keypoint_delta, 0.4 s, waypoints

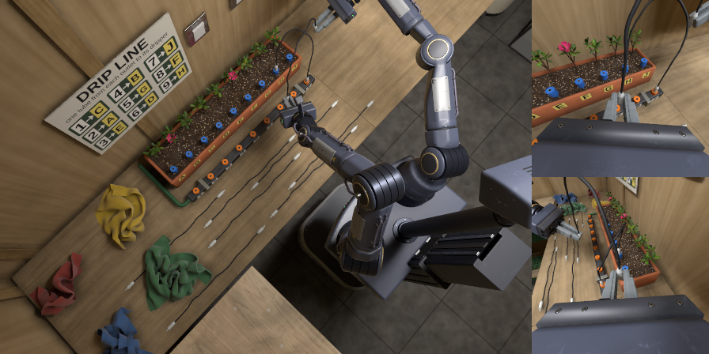R 179 1080 754, -71 54 -45, -54 -1 84, 11. L 78 1137 509, -28 56 77, 95 5 31, 11. Base. Camera 1307, 0 98 21, 100 0 0

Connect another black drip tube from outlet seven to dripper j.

R453558485489491507501491489 L491559512484486504504488509 B500500500
